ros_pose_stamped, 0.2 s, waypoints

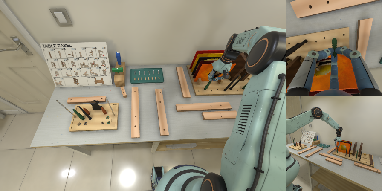R 582 -207 139, 0 0 -100, 57 82 0, 6, tips 0 -10 146, 11 6 146, -9 6 146. Base. Camera 40 213 742, 54 3 -84, 5 -100 0
pose: {position: {x: 0.5816, y: -0.2073, z: 0.1395}, orientation: {x: -0.299, y: -0.954, z: 0.000, w: 0.000}}
gripper: {position: 0.0059}
thumb: {thumb_x: 0.0000, thumb_y: -0.0100, thumb_z: 0.1460}
index: {index_x: 0.0105, index_y: 0.0056, index_z: 0.1461}
middle: {middle_x: -0.0093, middle_y: 0.0057, middle_z: 0.1463}
base: {forward: 0.0000, left: 0.0000, turn_left: 0.000}

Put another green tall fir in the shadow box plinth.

pose: {position: {x: 0.5816, y: -0.2073, z: 0.1455}, orientation: {x: -0.299, y: -0.954, z: 0.000, w: 0.000}}
gripper: {position: 0.0000}
thumb: {thumb_x: 0.0000, thumb_y: 0.0047, thumb_z: 0.1376}
index: {index_x: -0.0083, index_y: -0.0045, index_z: 0.1333}
middle: {middle_x: 0.0099, middle_y: -0.0055, middle_z: 0.1326}
base: {forward: 0.0000, left: -0.0002, turn_left: 0.000}
